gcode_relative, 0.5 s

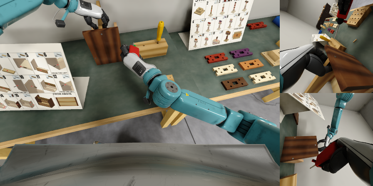R 488 30 1004, 91 10 -41, 19 78 60, 35, tips 4 23 123, 23 70 125, 5 76 126. L 667 185 1000, 33 -3 -95, -22 97 -10, 12, tips 15 -34 124, 20 -59 124, 4 -61 124. Base. Head 0 62. Camera 126 0 1363, 47 0 -88, 0 -100 0

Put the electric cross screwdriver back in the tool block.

T1 G91 G1 X32.4 Y-5.8 Z25.8 A2.6 B15.4 C-5.7 S19.8
T2 G91 G1 X0.0 Y0.0 Z0.0 A0.0 B0.0 C0.0 S0.0
